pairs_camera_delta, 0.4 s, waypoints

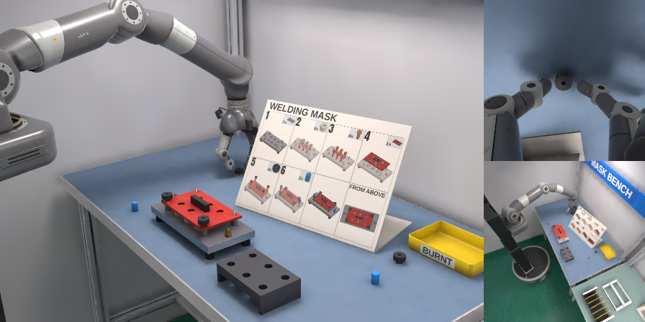R -8 7 1800, 3 93 36, 81 -23 54, 36, tips 0 -31 176, 30 124 157, 0 28 178, -30 125 157. Base. Camera 685, -3 -93 -36

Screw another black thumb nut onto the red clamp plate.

position x=+0 y=+11 z=+5 rotation rx=+0.1 ry=-0.1 rz=+0.3 grip=-14 thumb thumb_x=+0 thumb_y=+8 thumb_z=+0 index index_x=+0 index_y=+0 index_z=+0 middle middle_x=+0 middle_y=-8 middle_z=+0 ring ring_x=+0 ring_y=+0 ring_z=+0 | base forward=+0 left=+0 turn_left=+0.0
